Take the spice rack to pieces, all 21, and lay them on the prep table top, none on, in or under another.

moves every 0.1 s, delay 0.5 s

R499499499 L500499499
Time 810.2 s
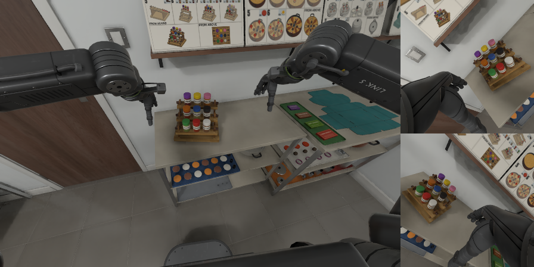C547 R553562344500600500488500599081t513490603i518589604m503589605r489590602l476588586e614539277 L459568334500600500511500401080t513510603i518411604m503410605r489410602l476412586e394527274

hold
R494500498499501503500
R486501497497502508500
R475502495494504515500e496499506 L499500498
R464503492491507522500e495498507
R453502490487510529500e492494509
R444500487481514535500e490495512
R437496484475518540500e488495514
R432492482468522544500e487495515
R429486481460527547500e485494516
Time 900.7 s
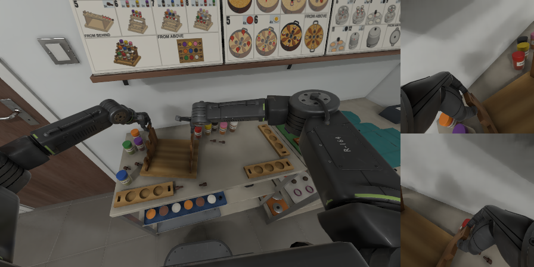C547 R490613360480598501505500600011t513521604i513553605m506536560r491534554l482533549e567551310 L436614363520598499495500400011t513479604i513446605m506463562r492466555l482467550e390564274

R516479502 L503481496
R528491507498498499500t502516496m500500498r500500498l500501498 L509487490t502484496m500500497r500500498l500500498
R536497510499497498500 L517490484
R542499511500497497500 L530493484500500499500
R546499510500496497500t503516496i501486495m500501499r500501498l500501499e528497490 L541496487499500498500m500499498r500499498l500499499
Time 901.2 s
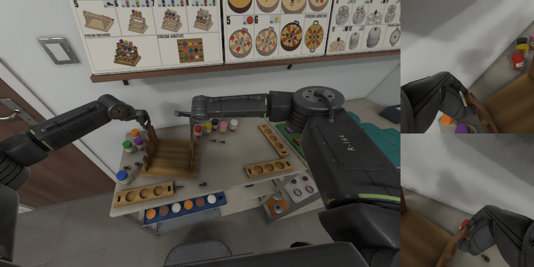C547 R490607359480598497505504600011t512520604i514552605m506536556r492534551l482533546e568549310 L436609363520598494495495400011t513479604i513448605m506463557r492467551l483467547e391562274

R549500510500496497500 L550498493499500497500
R550501511500496497500 L553499496499500497500e521501520
R549501511500497497500 L554499497500500497500e524500522
R548501511500497497500 L554499497500500497500r499499499l500499499
R546501510500497497500r500501499 L554500496500500497500
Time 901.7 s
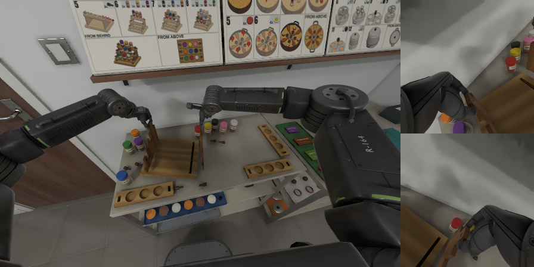C547 R502604363482598494502507600011t512520604i514551605m506536554r492534549l482534544e576547308 L442605358520598492495493400011t512479604i513448605m506463554r492467549l482467544e390559275

R546500510500496497500 L554500496500500497500
R545501510500496497500e519502488 L554499496500500497500
R545501511500496497500e517500488 L554499497500500496500
R545501510500497497500e515500489 L554500498500500496500
R545501510500497497500e514502490 L554501499
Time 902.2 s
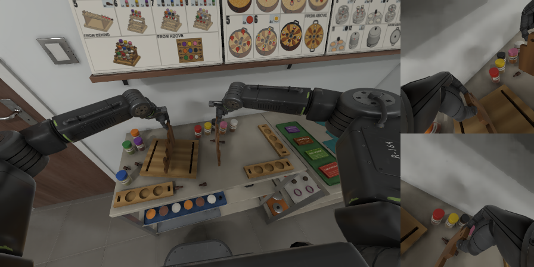C547 R522605367487599493497507600012t514520604i513551605m506537553r492535547l482535543e588546302 L464605357524597492495493400011t512479604i513448605m506462552r492465547l482465543e398559282

R546500509500497497500e515503488 L554501500500500497500
R547499510501496497500e512503491 L555501499500500497500
R547499510501496497500 L556501499500500496500
R546497510501496497500 L556499499
R545497509500497497500 L554499497500500497500e545501510
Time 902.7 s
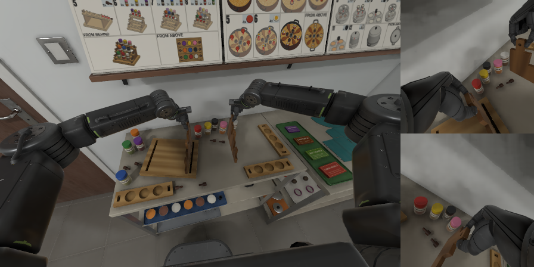C547 R541605372491599492492507599012t514520604i513551605m506537553r492536547l482535543e596546297 L487605356528596491495492400011t512479604i513448605m506462552r491465547l482465543e410560290

R546497508500497497500 L552498496500500497500
R546498508500497497500 L552498495501500496500
R546499508500496497500 L552498496501499496500
R542500509t500516495 L553500496
R537500508501497498500 L550501497500500497500
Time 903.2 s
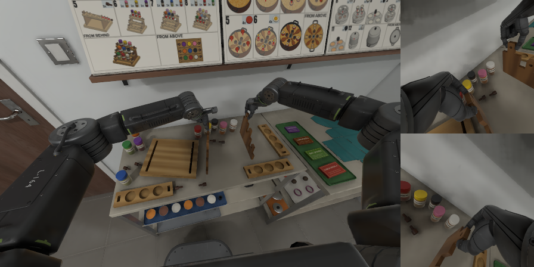C547 R561606377495600493487507599012t514520604i513551605m506537553r492536547l482535543e602548292 L510606357532594491494492400011t512479604i513448605m506462552r491465547l482465543e427562297

R529501506501498498500 L541500498500500497500
R522500504501498498500 L530499499e533498497
R517500503500498498500 L522498499
R513502502 L517501498
R505514500e494505506 L508513498500500499500
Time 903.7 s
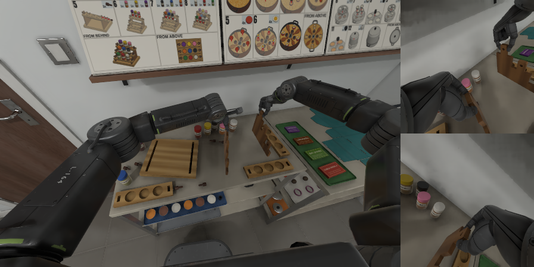C547 R580606381499600492482507598012t514520604i513551605m506537553r492536547l482535543e604550290 L532606356536593491494492400011t512479604i513448605m506462552r491465547l482465543e446563299

R495526497e495507504 L498525498t503484495i502513496r500499500
R479525493500500499500 L480524498
R463516490 L464517499
R449508486501500499500 L449509500501500501500
R441508483 L441509500501500502500
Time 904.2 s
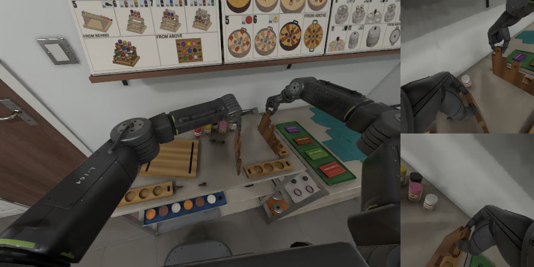C547 R589607384501600493479507598012t513520604i513552605m506537553r492536547l482535543e604552290 L544607356538592491494492400011t512479604i513448605m506462552r491465547l482465543e459563298

R438514482502500499500 L437514501502500503500e449505499
R440521483502499498500e487502512 L437521502502500504500e452506496
R444533485502499498500 L442530503502500506500e459507493
R451546487502499497500t501514496 L449542503502500508500
R465552493504500497500 L466552503502500509500
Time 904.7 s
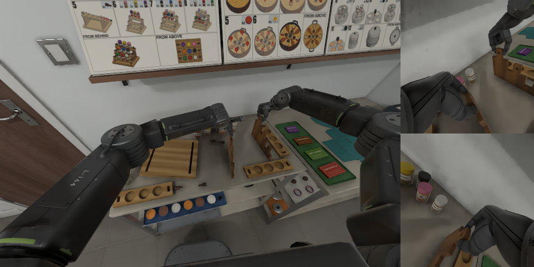C547 R577616381502600493479507598012t513520604i513552605m506537553r492536547l482535543e603553291 L533615356538592491494493400011t513478604i513447605m506462552r491464547l482465543e451568298

R481554496505499497500 L483557501503500510500
R500551501505499497500 L502556498504500509500t501485496i502515495
R514548503504499497500 L516551496504500508500
R517539504 L518540496
R512529502 L513529497e525513497
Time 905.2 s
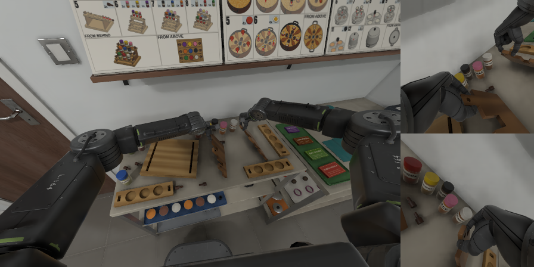C547 R555627376505600496479505598011t513521604i513552605m506537553r492536547l482535543e598555295 L510626358531595495495496400011t514478604i513447605m506462552r491464547l482465543e433571296

R506516501 L505516498
L501507498
hold
hold
L500499499501500501500
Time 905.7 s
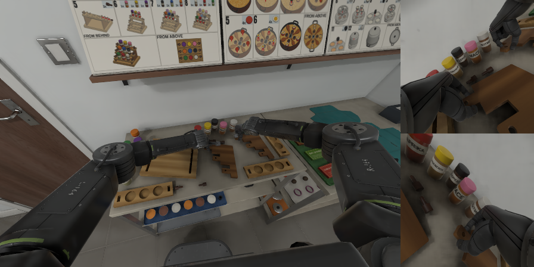C547 R556648376509600502478501598011t514521604i513552605m506537553r492536547l482535543e592566298 L511648358521598498495499400011t513478604i513447605m506462552r491464547l482465543e440581294

hold
Rt500515496i503485495
L499499499500500500500
hold
hold
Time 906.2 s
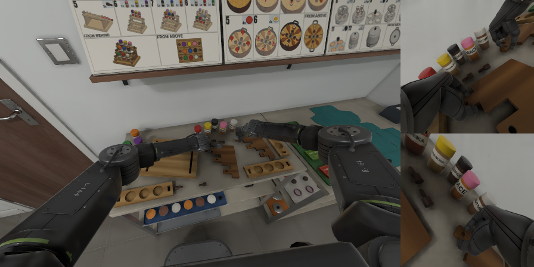C547 R557651377510600502478500598011t514521604i513552605m506537553r492536547l482535543e592568298 L512650357520598499495500400011t513478604i513447605m506462552r491464547l482465543e443583293

hold
R499499498
R499500498t500511497i501488496 Lt500489497i502512496
R499501498t500504499i500496499 L499500498t500496499i501504499
R499502498t500499500i500501500 L499501497t500501500i500499500
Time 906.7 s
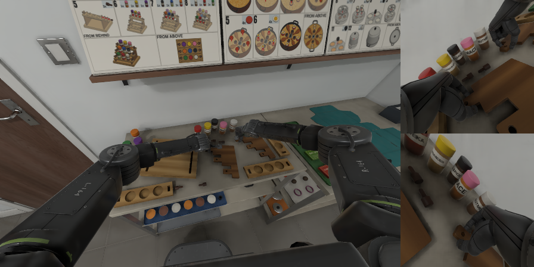C547 R557651377510600502478500598011t514521604i514552605m506537553r492536547l482535543e592568298 L512651358520598499495500400011t513478604i513447605m506462552r491464547l482465543e443583293

Rt500499500i500502500 Lt500501500i500499500
R499498499t500499500i500503500e496497504 L499497498t500502500i500498500
R499483499t500499500i500503500 L499482499t500502500i500498500
R500464500t500495500i500509500m500500501r500499501l500499501 L500463499t500505500i500493500m500500502r500501501l500501501
R501450496t500489500i500514500m500499505r500498503 L500450496t500510500i500488500m500501505r500502503
R503445491t499491500m500498506r500499505l500498504 L500445492i500489500r500501505l500502504e485472508
R504446483t499496500i499507500m500499506l500499503 L501446486t500505500m500500505r500501504e485472507
R504449478m499500505r500500502l501498503 L502448481m499500505e486473506
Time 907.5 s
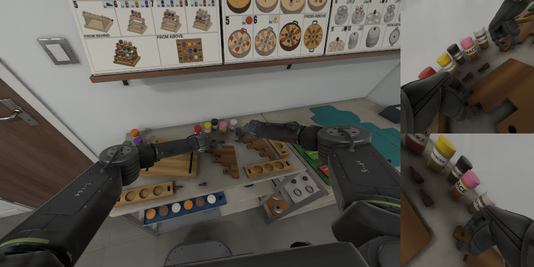C547 R557651377510600502478500598015t513518604i514553605m506537553r492536547l482535543e591568298 L512651357520598499495500400014t513480604i513444605m506462552r491464547l482465543e443583293

R504450475r500501503l501500504 L503449476r500500502e487475505
R504452476 L502452475m500500503r500500502l501500501
R503465482r500500502 L501466481
R501480490r500500501l500500501 L500481489m500500501r500500502l500500501
Rr500499501 Ll500500501
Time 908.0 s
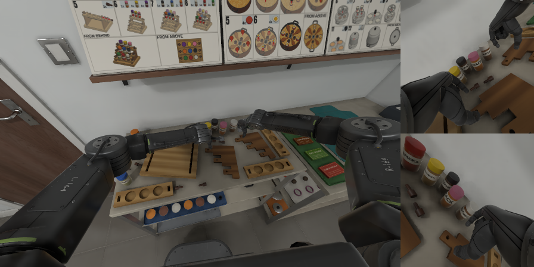C547 R558633375510599503478500598030t513509604i513568605m506536559r492534551l482533546e598558295 L512633355520598500495501400029t513490604i513432606m506463558r492466551l482467546e437575296

Ll500500501
Lr500500501l500500501
Rr500500501 Ll500500502
hold
hold
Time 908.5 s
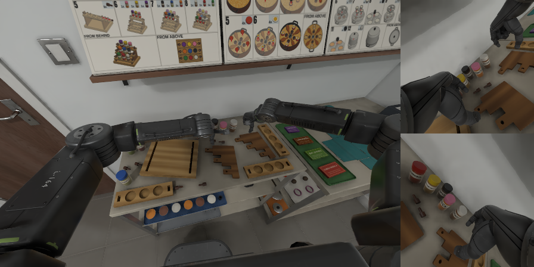C547 R559617367510599503478499598030t513509604i513568605m505536562r492535554l482533550e607551288 L513616348520598500495501400030t513490604i513431605m505463562r492466554l482467548e432566298

R498498499 L499499499
hold
hold
R498499498
hold
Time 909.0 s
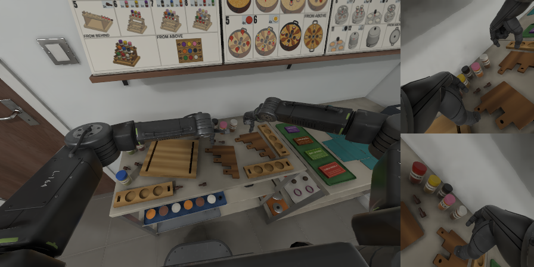C547 R559616367510600502478500598030t513509604i513568605m505536562r492534556l482533550e607551288 L513616347520598499495500400030t513490604i513431605m505463562r492466555l482467550e432566297

hold
hold
hold
hold
hold
hold
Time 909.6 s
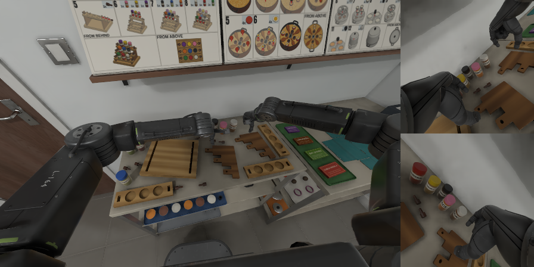C547 R559616367510600502478500598030t513509604i513568605m505536562r492534556l482533550e607551288 L513616347520598499495500400030t513490604i513431605m505463562r492466556l482467550e432566297

hold
hold
hold
hold
hold
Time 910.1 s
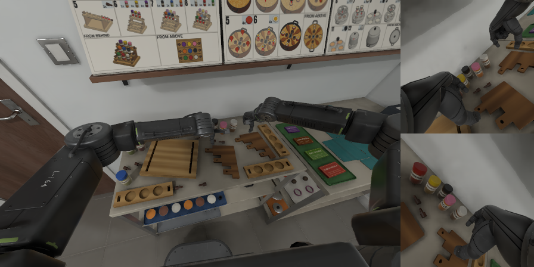C547 R559616367510600502478500598030t513509604i513568605m505536562r492534556l482533550e607551288 L513616347520598499495500400030t513490604i513431605m505463562r492466556l482467550e432566297

hold
hold
hold
hold
hold
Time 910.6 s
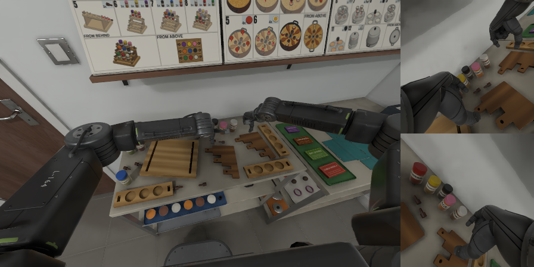C547 R559616367510600502478500598030t513509604i513568605m505536562r492534556l482533550e607551288 L513616347520598499495500400030t513490604i513431605m505463562r492466556l482467550e432566297

done
